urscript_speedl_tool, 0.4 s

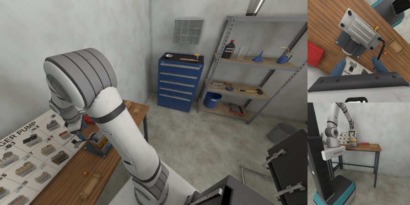R -407 523 347, 0 100 0, 39 0 -92, 80. Base. Head -51 40. Camera 1496, 0 64 76, 100 0 0

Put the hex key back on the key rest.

speedl(in_tool([-0.005, 0.031, -0.044, 0.01, 0.01, 0.02]), a=5)
rq_move(70)
set_base([0.000, 0.000, 0.000])
set_head([0.00, 0.00])
